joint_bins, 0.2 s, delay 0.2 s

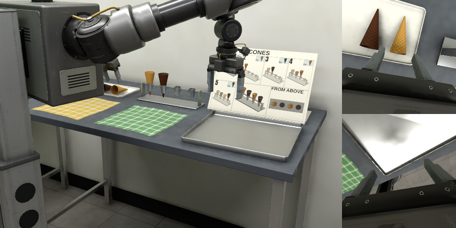R joints 119 45 -122 108 -74 16 150, 500 -350 1034, 0 0 -100, 0 -100 0, 110. L joints 92 52 -103 101 -67 -22 151, 590 401 933, 39 10 -91, 26 -97 0, 63. Torso joints 756. Base. Camera -501 -1082 1369, 67 67 -32, 70 -71 0

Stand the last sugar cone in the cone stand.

128 128 128 128 128 128 128 255 119 123 126 114 141 127 117 145 128 128 128 128
